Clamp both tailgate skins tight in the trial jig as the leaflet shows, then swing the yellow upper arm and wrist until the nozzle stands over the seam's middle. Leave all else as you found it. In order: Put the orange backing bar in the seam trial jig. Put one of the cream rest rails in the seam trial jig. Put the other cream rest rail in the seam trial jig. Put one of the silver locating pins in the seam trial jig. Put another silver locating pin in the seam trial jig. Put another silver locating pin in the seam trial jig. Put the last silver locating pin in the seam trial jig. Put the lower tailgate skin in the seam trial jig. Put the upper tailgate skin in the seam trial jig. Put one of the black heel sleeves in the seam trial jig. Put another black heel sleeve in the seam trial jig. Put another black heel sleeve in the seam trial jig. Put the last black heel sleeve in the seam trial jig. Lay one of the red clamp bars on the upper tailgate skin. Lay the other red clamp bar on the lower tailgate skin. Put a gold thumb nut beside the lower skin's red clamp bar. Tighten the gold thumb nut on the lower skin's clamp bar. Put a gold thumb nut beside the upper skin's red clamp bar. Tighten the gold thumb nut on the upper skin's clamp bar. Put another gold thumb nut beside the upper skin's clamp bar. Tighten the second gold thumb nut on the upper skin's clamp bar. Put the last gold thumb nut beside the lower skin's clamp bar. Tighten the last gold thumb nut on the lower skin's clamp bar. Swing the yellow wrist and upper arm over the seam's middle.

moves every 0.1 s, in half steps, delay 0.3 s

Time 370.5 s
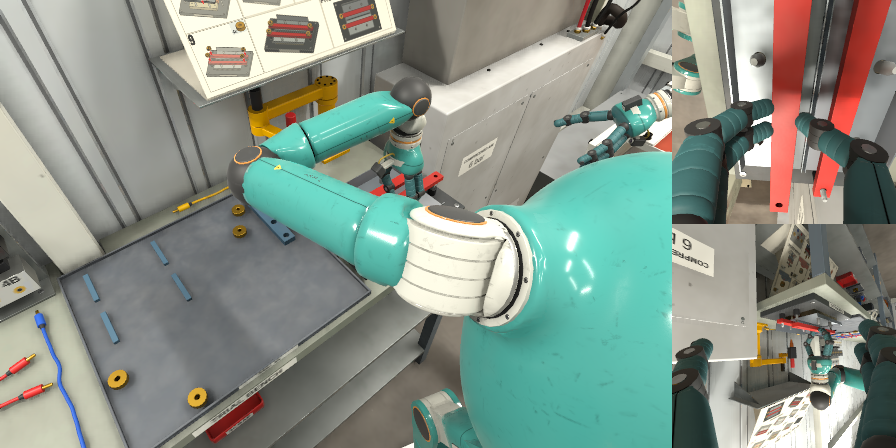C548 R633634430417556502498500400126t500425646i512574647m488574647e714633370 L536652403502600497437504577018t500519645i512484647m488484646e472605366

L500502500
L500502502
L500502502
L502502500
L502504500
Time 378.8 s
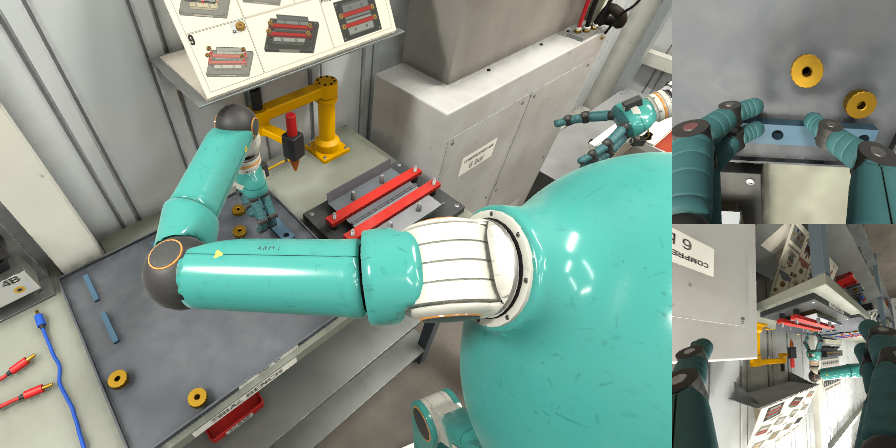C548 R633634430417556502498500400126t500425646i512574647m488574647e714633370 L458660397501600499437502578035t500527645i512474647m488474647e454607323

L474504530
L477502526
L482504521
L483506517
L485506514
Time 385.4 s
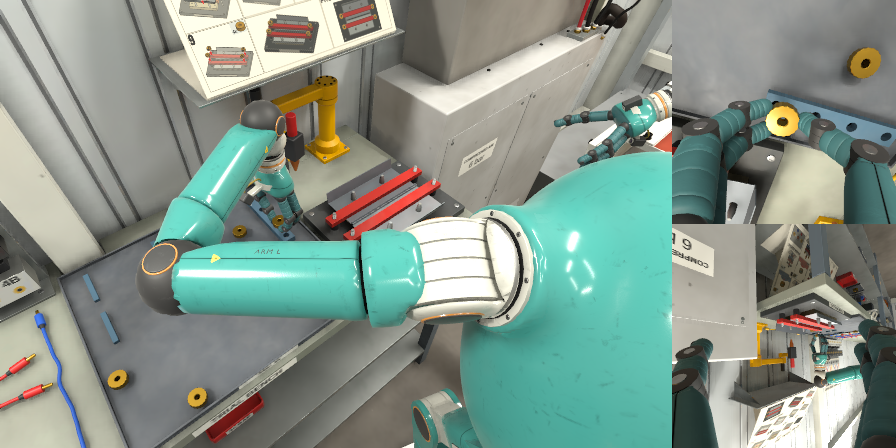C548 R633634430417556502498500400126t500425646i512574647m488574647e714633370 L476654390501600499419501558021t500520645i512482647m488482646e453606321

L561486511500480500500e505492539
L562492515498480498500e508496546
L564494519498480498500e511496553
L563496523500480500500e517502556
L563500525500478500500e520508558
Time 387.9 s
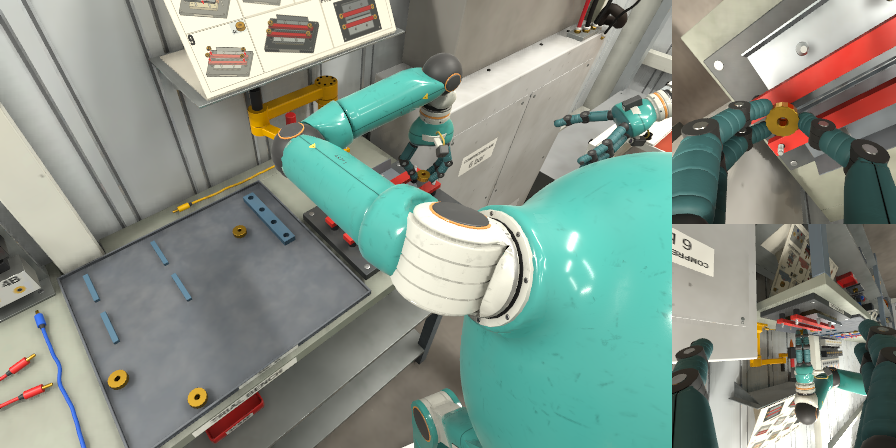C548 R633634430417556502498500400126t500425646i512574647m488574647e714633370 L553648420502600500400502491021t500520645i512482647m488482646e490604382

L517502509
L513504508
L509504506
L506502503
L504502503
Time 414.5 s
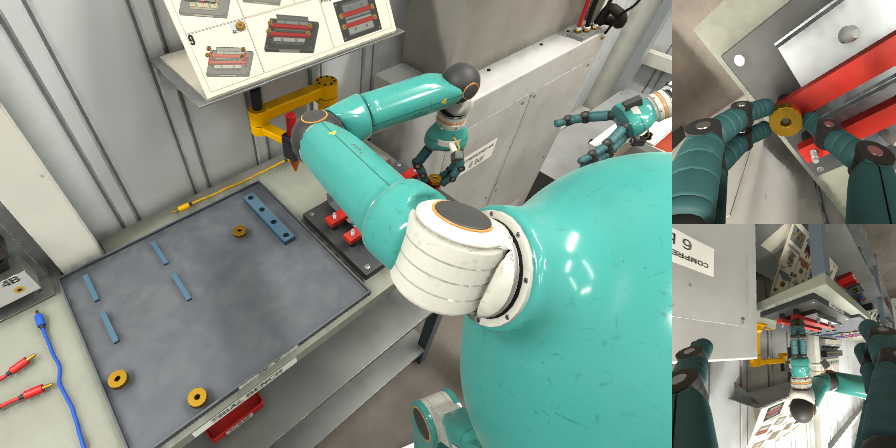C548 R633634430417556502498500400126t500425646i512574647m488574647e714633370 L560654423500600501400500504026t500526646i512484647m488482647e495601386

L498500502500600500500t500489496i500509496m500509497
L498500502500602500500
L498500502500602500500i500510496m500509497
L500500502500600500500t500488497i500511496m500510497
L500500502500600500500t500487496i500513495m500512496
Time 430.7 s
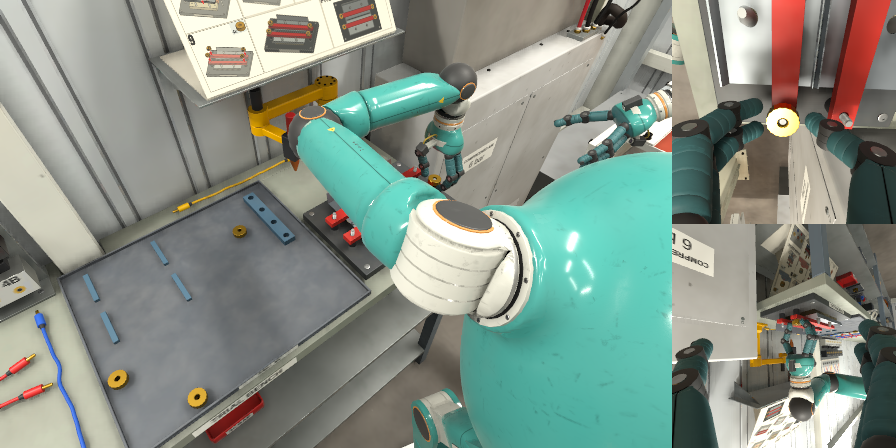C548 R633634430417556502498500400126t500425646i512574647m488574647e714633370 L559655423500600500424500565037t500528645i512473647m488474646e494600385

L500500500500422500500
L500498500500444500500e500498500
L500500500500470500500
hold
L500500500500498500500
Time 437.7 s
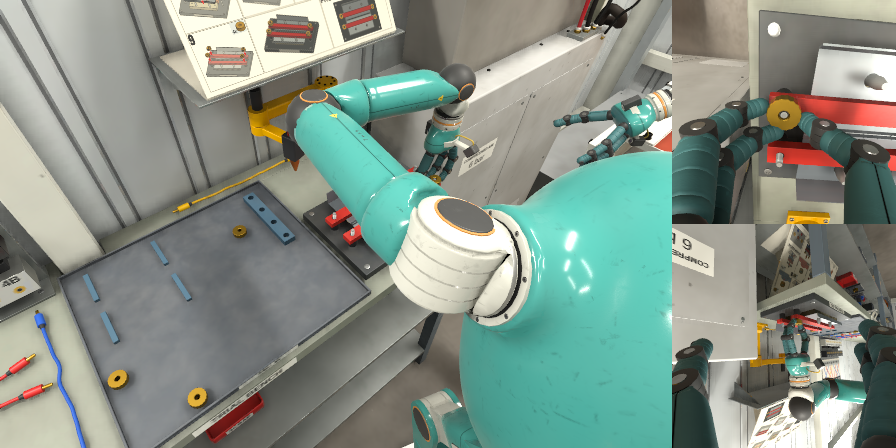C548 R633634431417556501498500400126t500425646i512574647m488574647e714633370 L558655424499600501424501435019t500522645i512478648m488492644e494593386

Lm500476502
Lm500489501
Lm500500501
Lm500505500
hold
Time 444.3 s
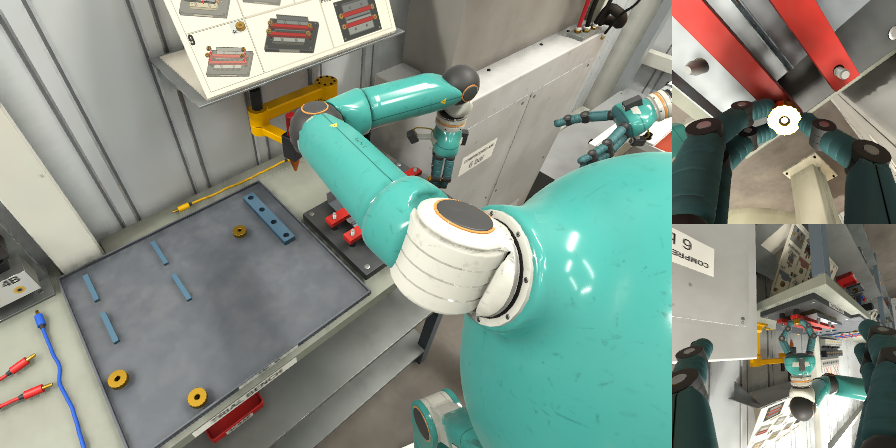C548 R633634430417556502498500400126t500425646i512574647m488574647e714633370 L560655423500600501512499599017t500520644i512484647m488488645e494598386

L496498499500518500500
L496498499502512502500t500471485i500528486m500519491
L496498499502508500500
hold
L496498501500500500500i500529485m500517492
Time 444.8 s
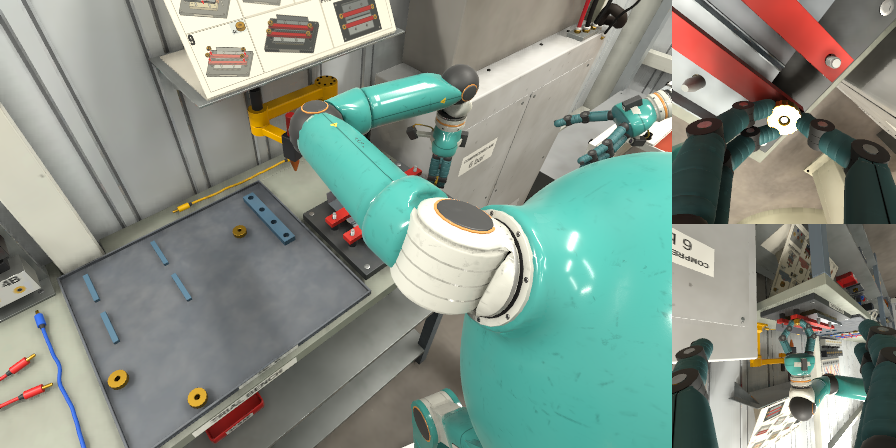C548 R633634430417556502498500400126t500425646i512574647m488574647e714633370 L560655422500600500528500596013t500518644i512485646m488491644e494597386

hold
Lt500478490i500522490m500513494
Lt500492497i500508497m500505498
Lt500501500i500499500m500499500
Lt500502500i500498500m500498500
Lt500503500i500497500m500497500
Lt500503500i500497500m500496500
Lt500509501i500490500m500485501
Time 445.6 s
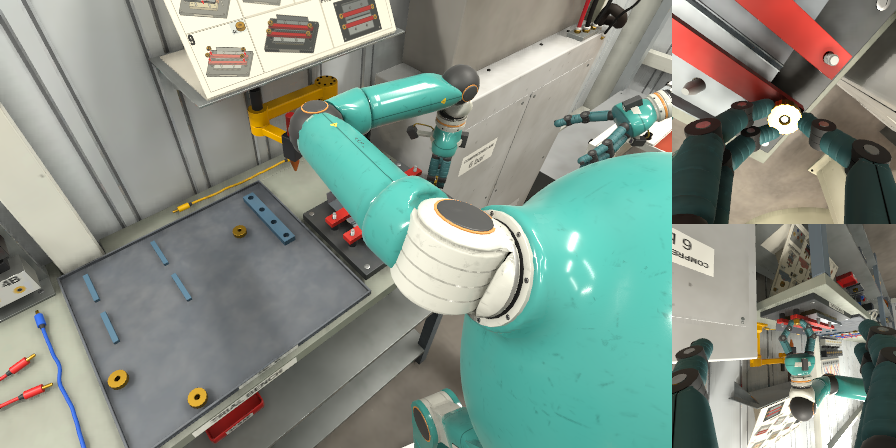C548 R633634430417556502498500400126t500425646i512574647m488574647e714633370 L560655422500600501530499595018t500521644i512482647m488489645e494597386

L496500499i500491500m500483501
Lt500505501m500483500
Lt500500501m500494500
Li500499500m500500501
Lt500499500m500503501
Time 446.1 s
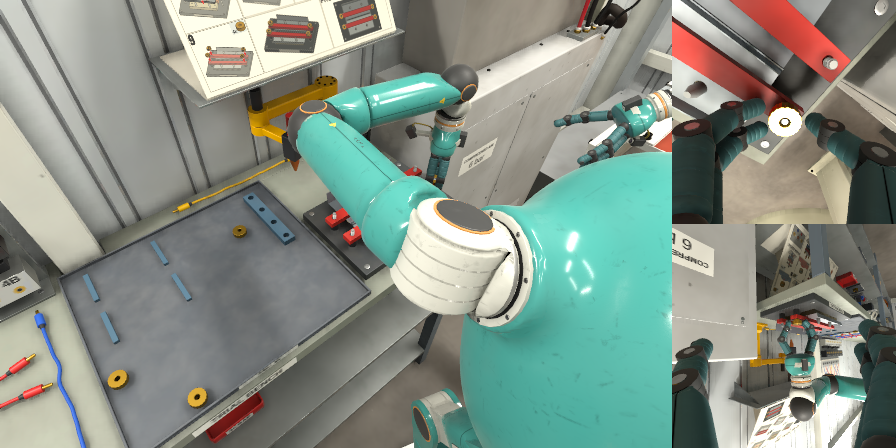C548 R633634430417556502498500400126t500425646i512574647m488574647e714633370 L559655422500600501530499595039t500529645i512474647m488473646e494597386

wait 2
Lt500495500i500504500m500505500
Li500505500m500506500
Lt500495500i500505500
Lt500495500i500505500m500506500
Lt500500499i500505500m500506500
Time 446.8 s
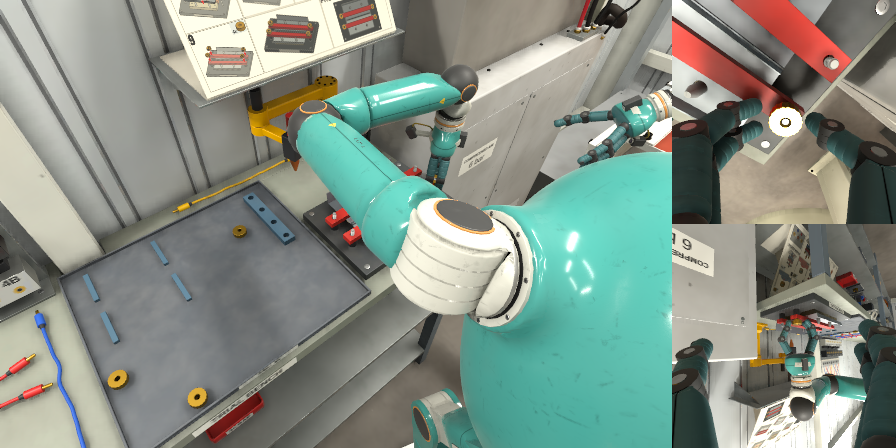C548 R633634430417556502498500400126t500425646i512574647m488574647e714633370 L559655422500600501530499595035t500526646i512474647m488475647e494597386

Lt500501500i500505500m500506500
Lt500501500i500505500m500506500
L500500500i500505500m500506500
Li500505500m500501500
Lt500493498i500505499m500506498
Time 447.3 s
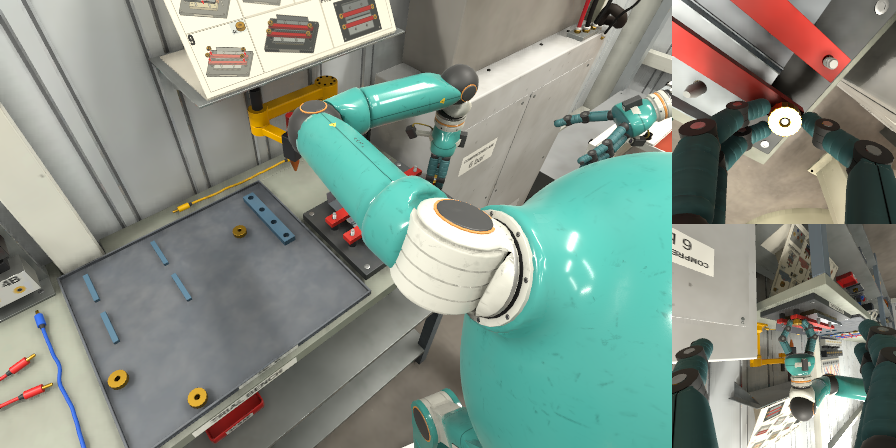C548 R633634430417556502498500400126t500425646i512574647m488574647e714633370 L559655422500600501530499595025t500525646i512483647m488484647e494597386

Lt500479492i500514494m500516493
Lt500468485i500523489m500525488
Lt500473488i500520491m500522490
Lt500477490i500517492m500520491
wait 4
L500498500500504500500
L502498500500508500500
L502498500500514500500
L502498500500518500500
L502498500500518500500t500476489i500520491m500520491
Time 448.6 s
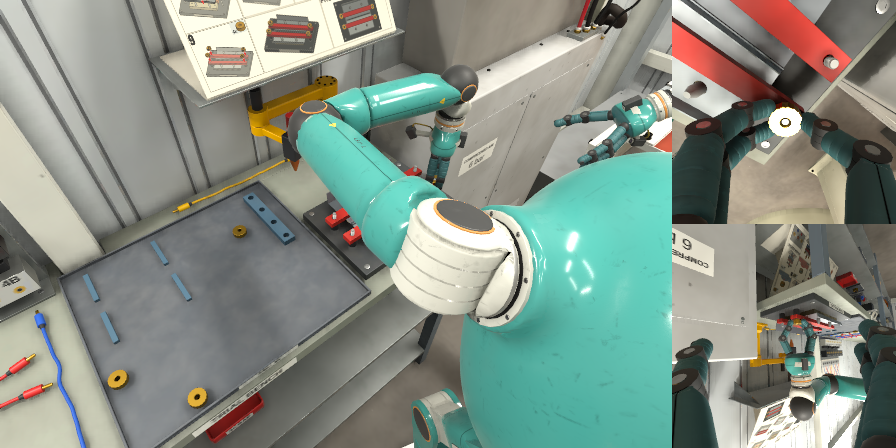C548 R633634430417556502498500400126t500425646i512574647m488574647e714633370 L559655422500600501532499595020t500522645i512484646m488485647e494597386

L500498500500518500500t500473487i500522490m500522489
L500498500502520500500t500470485i500525488m500524488
L500498500502518500500t500469484i500526487m500525487
L500496500500514500500i500527487
L500498502500512500500m500524488
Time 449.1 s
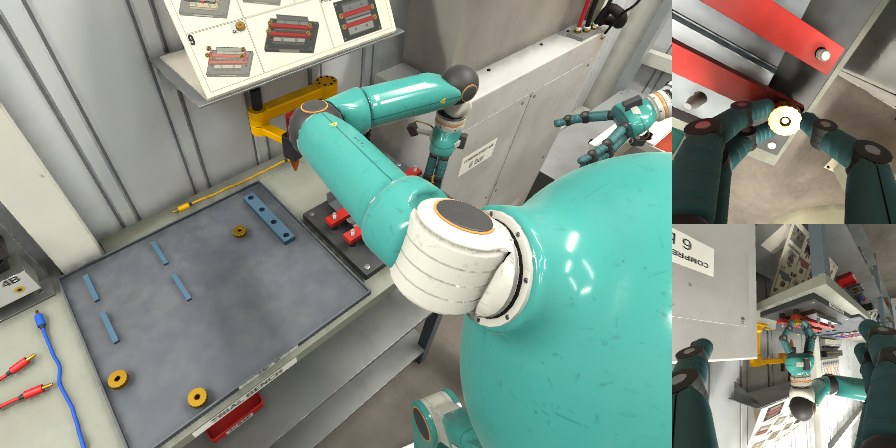C548 R633634430417556502498500400126t500425646i512574647m488574647e714633370 L560655422500600501548499588019t500521645i512484646m488487646e494597386

L500498502500508500500
hold
hold
Lt500483494i500515495m500512495
Lt500501500i500501500m500500501
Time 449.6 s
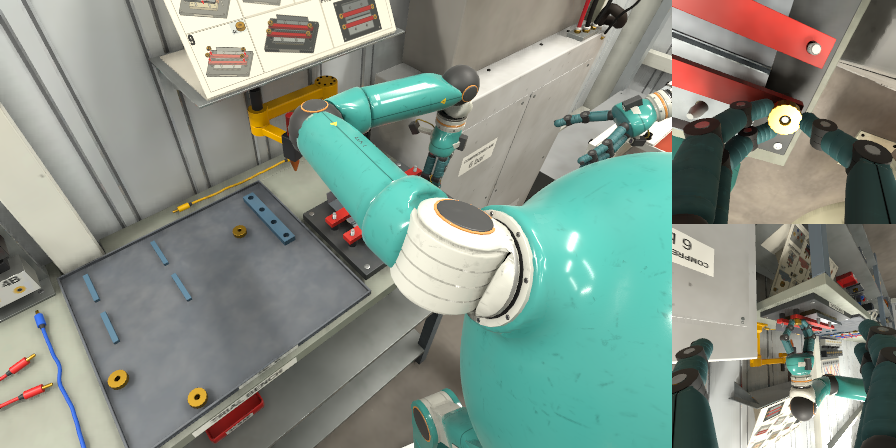C548 R633634430417556502498500400126t500425646i512574647m488574647e714633370 L560655422500600500555500584019t500521644i512483646m488488646e494597386

Lt500502500i500499500m500499500
L498498502t500503500i500498500m500498500
Lt500503500i500497499m500497499
Lt500507500i500492499m500489499
Lt500505500m500487499
Lt500502500m500487499
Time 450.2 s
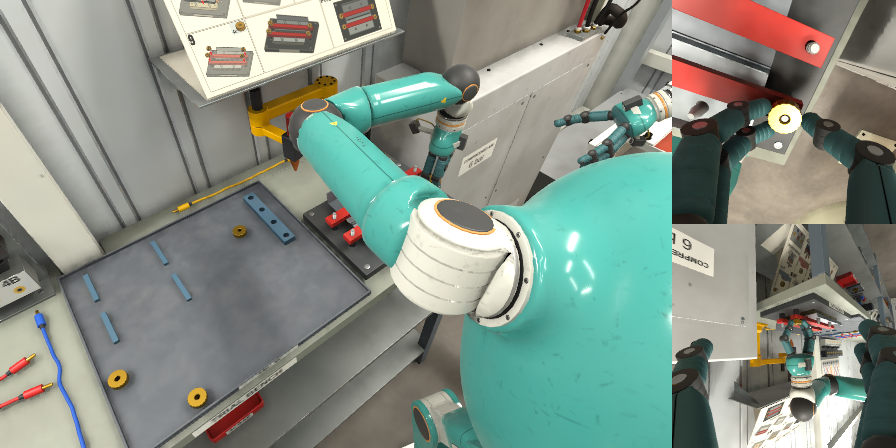C548 R633634430417556502498500400126t500425646i512574647m488574647e714633370 L560655422500600501555499583027t500525645i512479647m488483647e494597386

Li500498500m500495500
hold
Lm500502501
hold
hold
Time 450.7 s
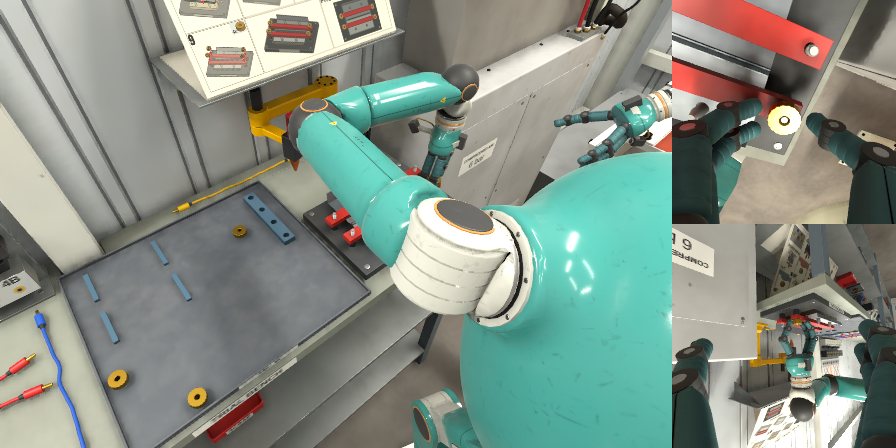C548 R633634430417556502498500400126t500425646i512574647m488574647e714633370 L560655422500600501555499583038t500528645i512473646m488473646e494597386

hold
L500498500t500499500i500501500m500501500
L500496500t500494499i500505499m500505499
L500490500t500498500i500501500m500502500
L500486500t500500501m500499500
L494484497500498500500i500498501
L489484494500496500500m500498500
L479484490500492500500t500501500
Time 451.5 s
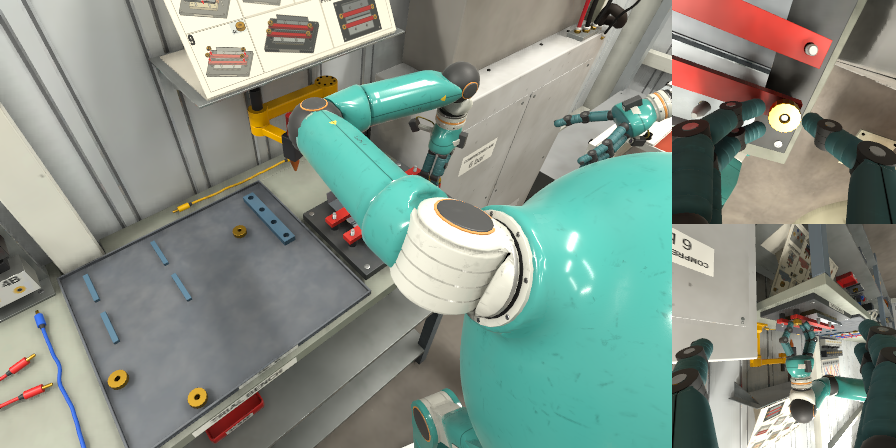C548 R633634430417556502498500400126t500425646i512574647m488574647e714633370 L560653422500600501555499583033t500526645i512475646m488475646e494596386

L469486489500488500500
L458490483498484500500
L450492475498482500500
L442494472498478500500
L436498471500474500500
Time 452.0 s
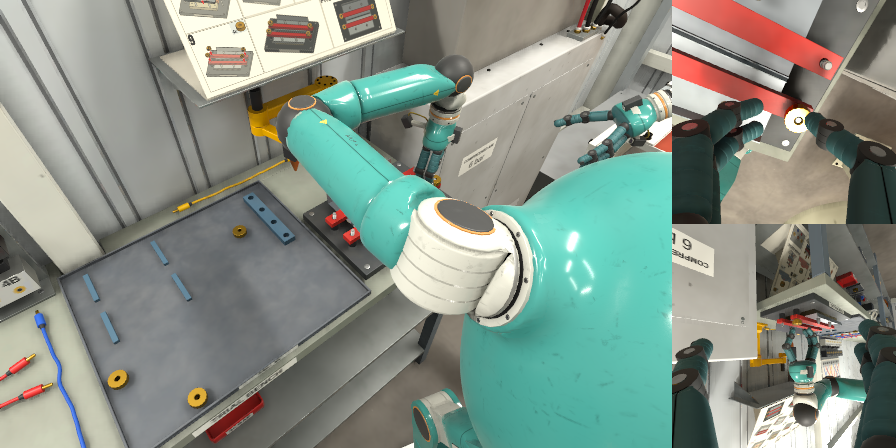C548 R633634430417556502498500400126t500425646i512574647m488574647e714633370 L553649419500600501547499588037t500528646i512474647m488474646e488594382

L431502468500472500500
L427502467500472500500
L425502467498470500500
L425502467498470502500e448484436
L423502464500470502500e451480433
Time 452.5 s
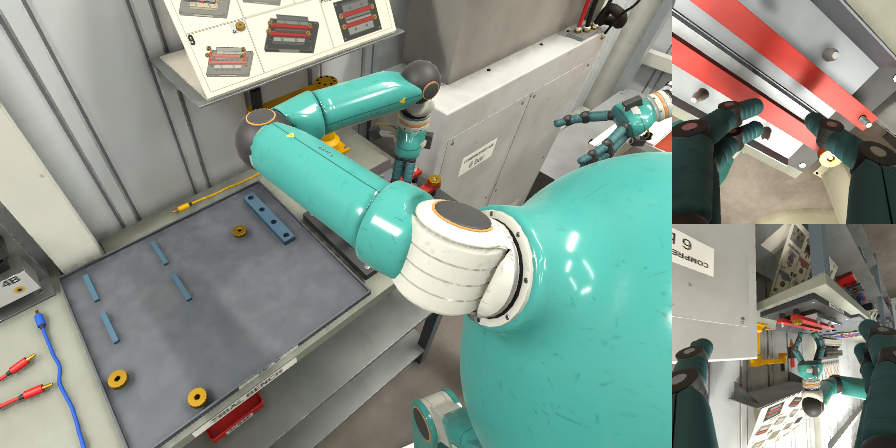C548 R633634430417556502498500400126t500425646i512574647m488574647e714633370 L535648411500600501525499597037t500528646i512474647m488474646e472592369

L425500465500472500500e455480429
L425502467498472500500
L426502471500470500500
L426506469500470500500
L428504469500472500500
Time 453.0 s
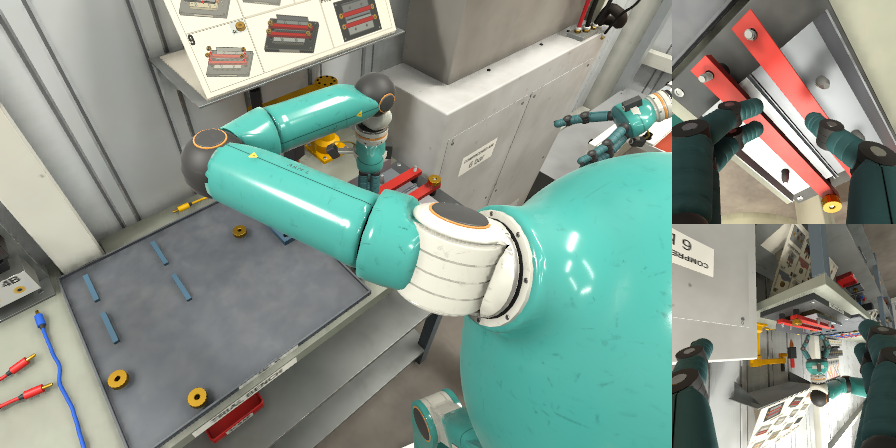C548 R633634430417556502498500400126t500425646i512574647m488574647e714633370 L514649401500600500497500600037t500528646i512474647m488474646e460588350

L430506470498472500500
L433508474500472500500
L435512477500474500500
L437514479498474500500
L442516482498476500500
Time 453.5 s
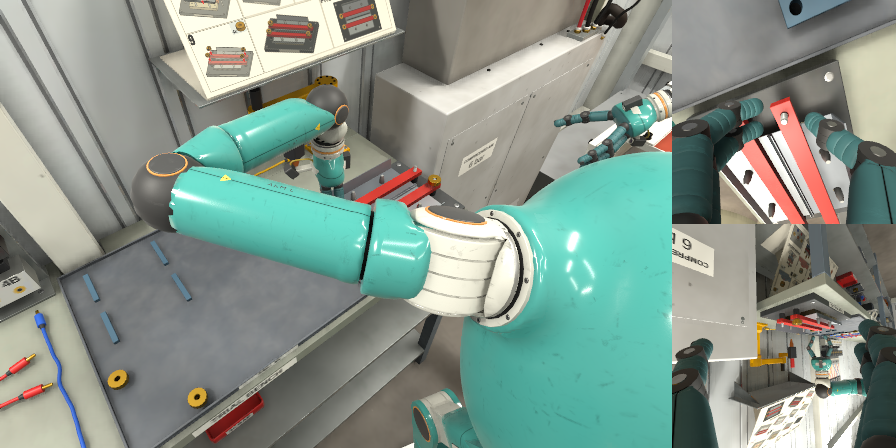C548 R633634430417556502498500400126t500425646i512574647m488574647e714633370 L495650393500600500470500595037t500528646i512474647m488474646e453583331

L446518484500478502500
L446518486500478502500
L447518489500478500500
L451514487500480500500
L458512485498482500500
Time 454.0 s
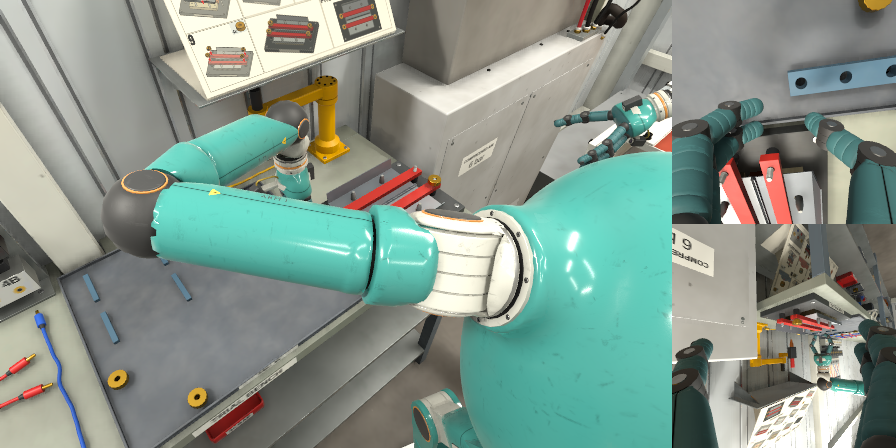C548 R633634430417556502498500400126t500425646i512574647m488574647e714633370 L479655388500600499449501586037t500528646i512474647m488474646e452579320

L471508489500488500500
L483504495500492500500
hold
hold
hold
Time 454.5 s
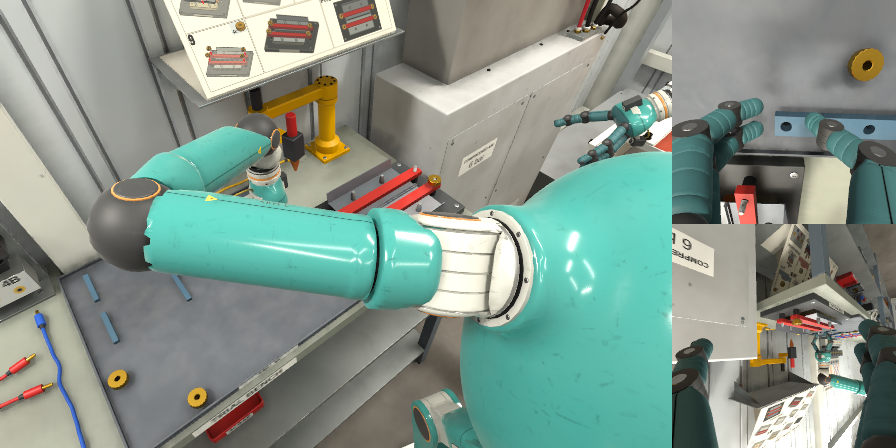C548 R633634430417556502498500400126t500425646i512574647m488574647e714633370 L470658385501600499437501578037t500528646i512474647m488474646e452577316

L498502502
L491504505
L482506509
L476506512
L467506515
L463508514
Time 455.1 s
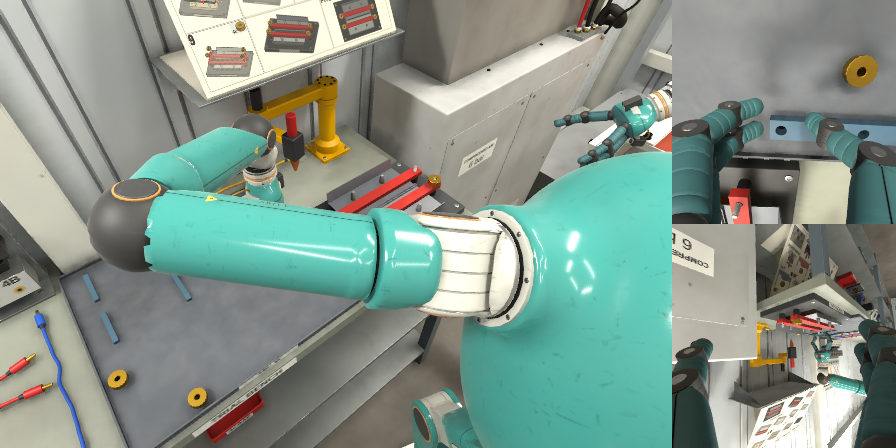C548 R633634430417556502498500400126t500425646i512574647m488574647e714633370 L467658386501600499437501578037t500528646i512474647m488474646e452578316

L463510514
L463510514
L465508514e500504514
L469508515500500502500
L477506514
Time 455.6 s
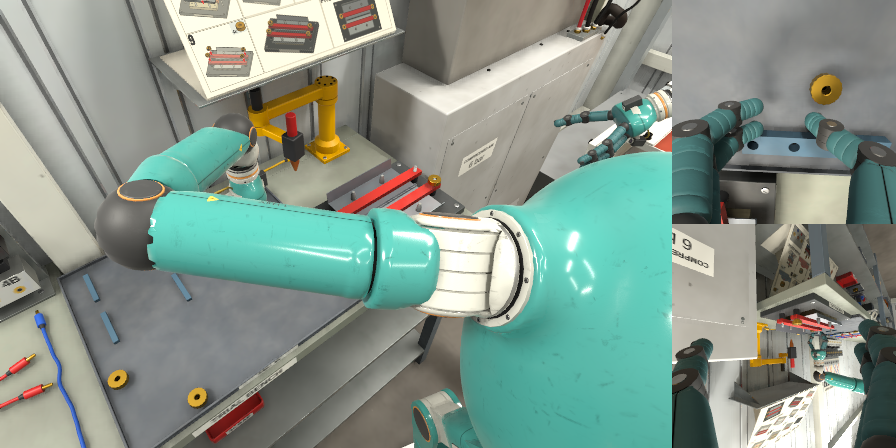C548 R633634430417556502498500400126t500425646i512574647m488574647e714633370 L458661390501600499437502578037t500528646i512474647m488474646e452581319

L483508507
L487508502
L492508501
L494504501
L498502502
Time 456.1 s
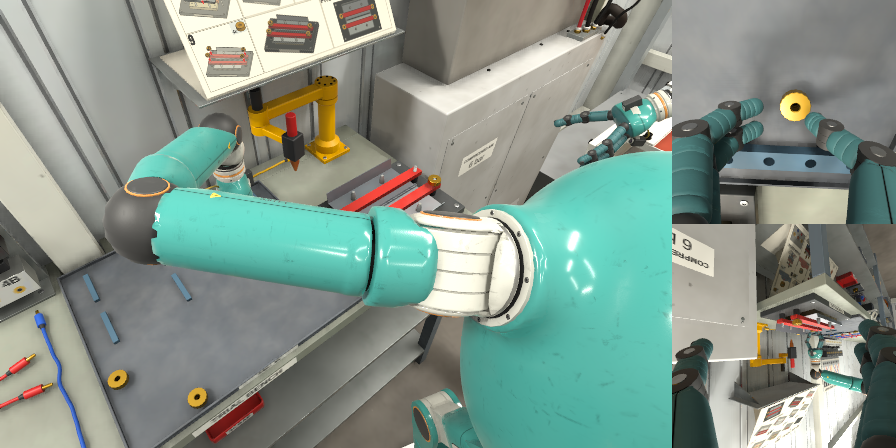C548 R633634430417556502498500400126t500425646i512574647m488574647e714633370 L452663392500600499437501578037t500528646i512474647m488474646e452582321

L500502500
hold
hold
L498498502
L495498503
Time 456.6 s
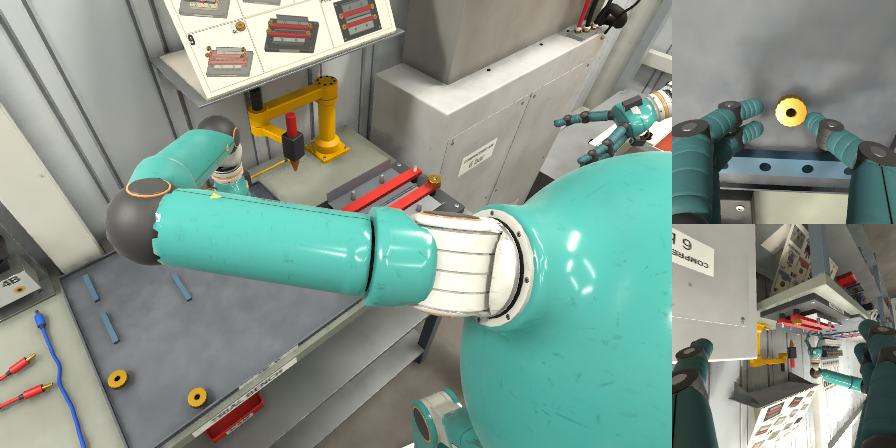C548 R633634430417556502498500400126t500425646i512574647m488574647e714633370 L451664392500600499437501578037t500528646i512474647m488474646e452583322

L495498505
L497500504
L495500503
L493500503
L498502502
L500506500
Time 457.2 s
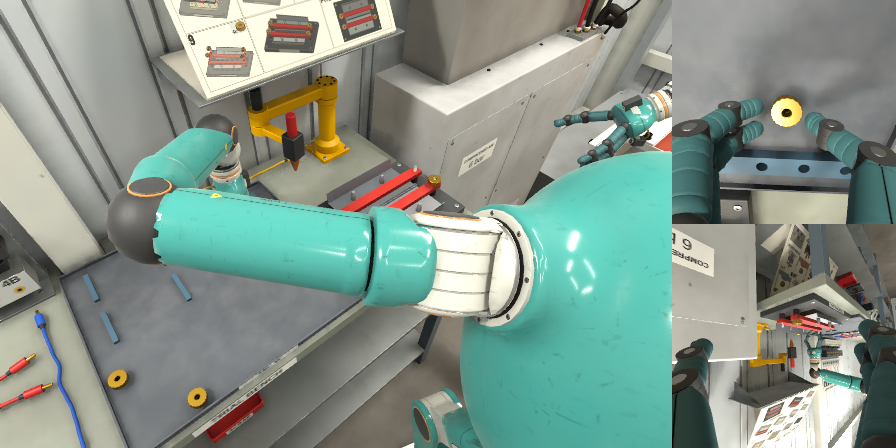C548 R633634430417556502498500400126t500425646i512574647m488574647e714633370 L450663393500600499437501578037t500528646i512474647m488474646e452583322

L500508498
L500506500
L500506500
L500506500
L500506500
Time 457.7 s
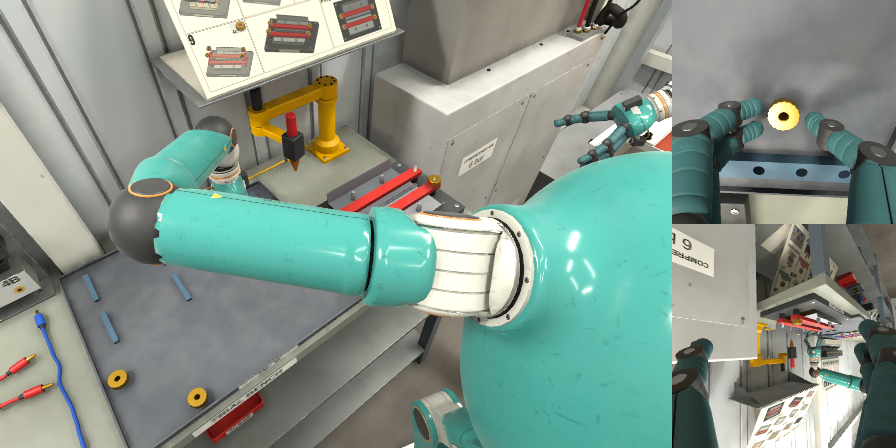C548 R633634430417556502498500400126t500425646i512574647m488574647e714633370 L449665393500600499437501578037t500528646i512474647m488474646e452584323

L500506500
hold
hold
hold
Lt500495500i500505500m500505500
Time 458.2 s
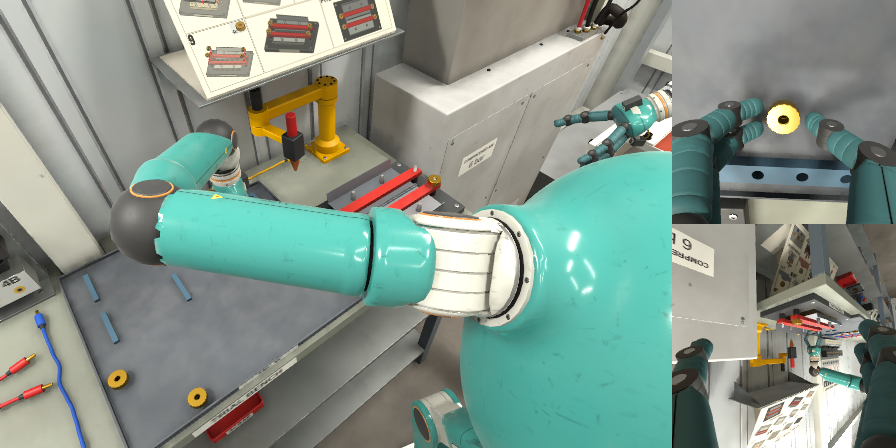C548 R633634430417556502498500400126t500425646i512574647m488574647e714633370 L449666393500600499437501578037t500528646i512474647m488474646e452584323

hold
Lt500495500i500505500
Lt500495500i500505500m500505500
Lt500495500i500505500m500505500
Lt500495500i500505500
Lt500501500i500501500m500505500
Lt500496499i500504499m500502500
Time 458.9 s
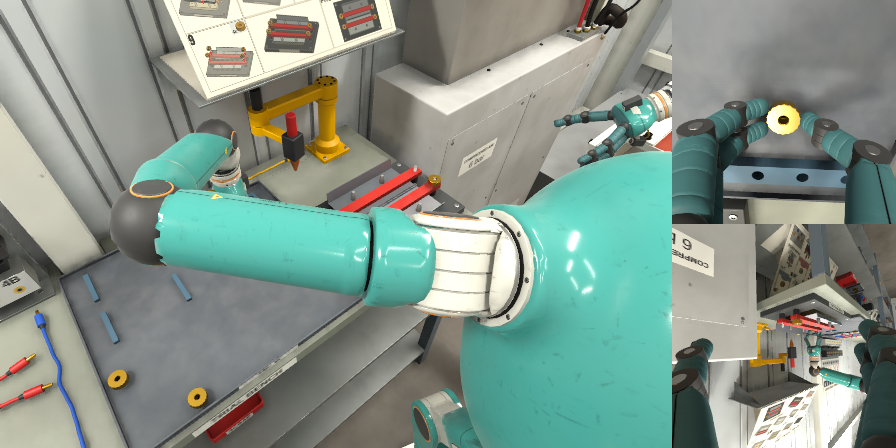C548 R633634430417556502498500400126t500425646i512574647m488574647e714633370 L449666393500600499437501578025t500522646i512479647m488479646e452584323

Lt500490496i500508497m500506498
Lt500483493i500512495m500509496
Lt500487495i500510497m500507497
Li500510497m500508498
Lm500508498
hold
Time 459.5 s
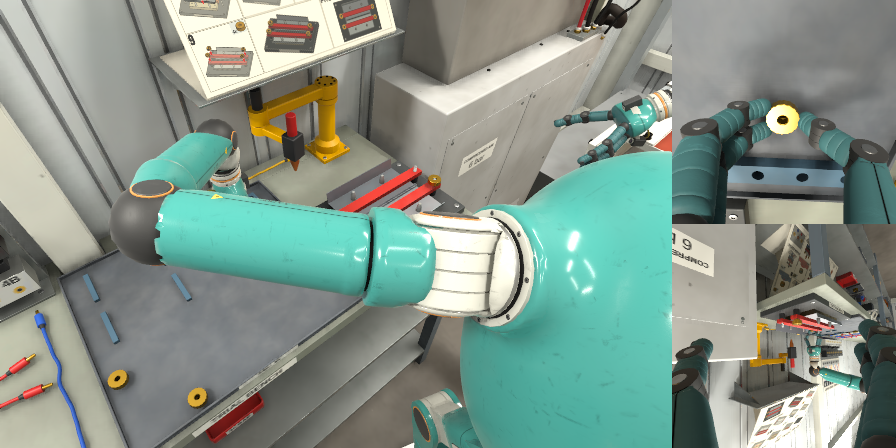C548 R633634430417556502498500400126t500425646i512574647m488574647e714633370 L449666393500600499437501578021t500520645i512481647m488482646e452584323

hold
L500498500
hold
L502494500
L502492500
L502490498
L503490496
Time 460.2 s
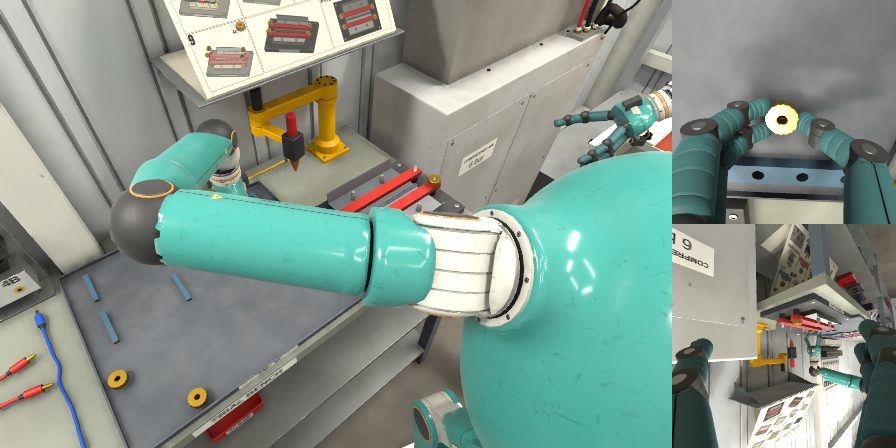C548 R633634430417556502498500400126t500425646i512574647m488574647e714633370 L449666393500600499437501578021t500520645i512480647m488482647e452584323

L505486495
L507484495
L514486492500498500500
L520490489500496500500t500488496i500512496m500509497
L527490486500494500500t500486495i500513496m500510496
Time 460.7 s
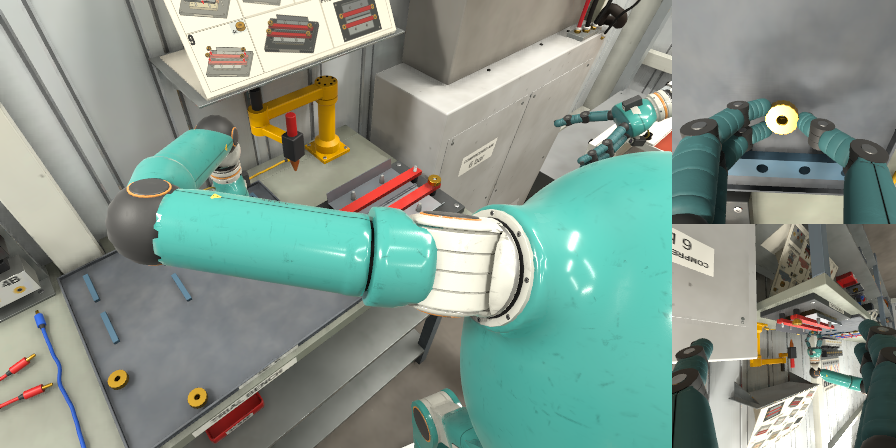C548 R633634430417556502498500400126t500425646i512574647m488574647e714633370 L450663392500600499437501578021t500520645i512480647m488482647e452582321

L535490484500490500500t500485494i500514495m500511495
L544492483500486500500t500484494m500512495
L548492482502486500500i500514495m500511496
L547488484502484500500
L549484488500484500500
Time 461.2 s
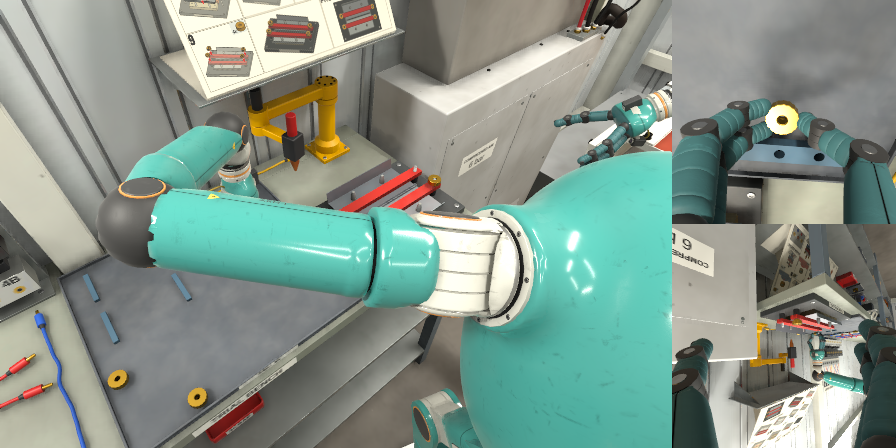C548 R633634430417556502498500400126t500425646i512574647m488574647e714633370 L458660389500600499432501574020t500520645i512481647m488483646e452579318

L551480497500484498500
L552480503500484498500
L554480507500484500500
L555480510500482500500
L555480510498482500500
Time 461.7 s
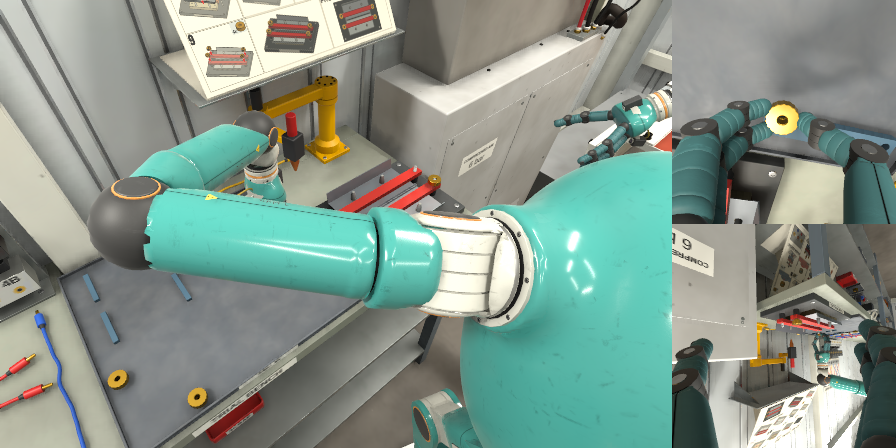C548 R633634430417556502498500400126t500425646i512574647m488574647e714633370 L471656387500600501422500563020t500519645i512481647m488483646e452577317

L553480511498484500500
L553482513500482498500e502502533
L552484515500480498500
L553488521500478500500
L550492529500478500500
